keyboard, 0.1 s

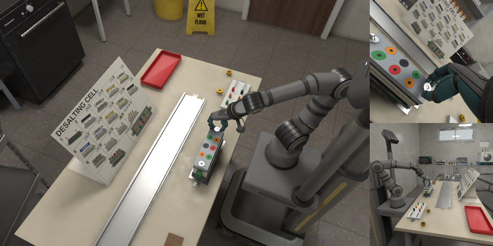R 123 917 652, 0 100 -2, -91 1 41, 17, tips 13 23 104, 20 53 105, 5 53 105. Base. Camera 1033, 0 80 60, 100 0 0

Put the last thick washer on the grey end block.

> f1 x3
